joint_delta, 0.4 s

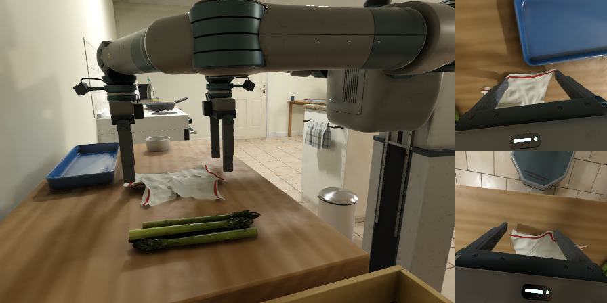R joints 96 12 -99 111 -88 81 -90, 484 40 36, 0 0 -100, -16 99 0, 128. L joints 89 17 -89 72 88 -90 -113, 716 81 36, 0 0 -100, 22 -98 0, 128. Torso joints 674. Base. Camera 539 742 235, -10 -97 -24, -99 11 -2

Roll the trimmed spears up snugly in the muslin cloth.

R510507507490515507602496 L506523508531501488620487 B500500500
